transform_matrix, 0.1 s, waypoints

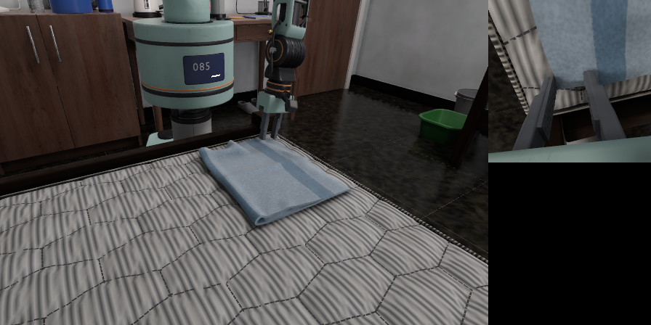R 479 33 560, 2 -17 -99, 7 -98 17, 30. Camera 1078 -413 914, -74 46 -50, 52 86 2
matrix: 0.998 0.067 0.015 0.479 0.068 -0.983 -0.172 0.033 0.004 0.172 -0.985 0.560; gripper: 0.030

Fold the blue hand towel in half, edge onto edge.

matrix: 0.998 0.067 0.007 0.479 0.068 -0.995 -0.068 0.042 0.002 0.068 -0.998 0.552
